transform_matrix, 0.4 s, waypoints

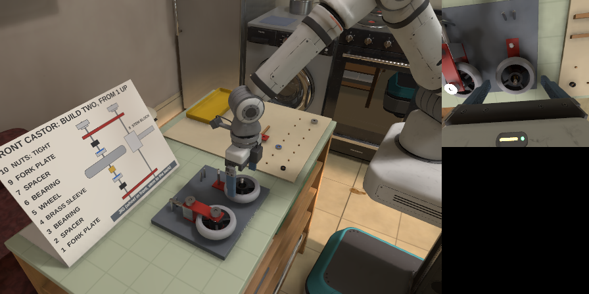R 426 424 877, 0 0 -100, 10 -100 0, 110. Camera 87 975 1453, 48 -65 -59, -81 -59 -1
matrix: 0.995 0.097 0.000 0.426 0.097 -0.995 0.003 0.424 0.001 -0.003 -1.000 0.877; gripper: 0.110

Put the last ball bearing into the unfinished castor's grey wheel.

matrix: 0.995 0.097 0.000 0.434 0.097 -0.995 0.002 0.351 0.000 -0.002 -1.000 0.905
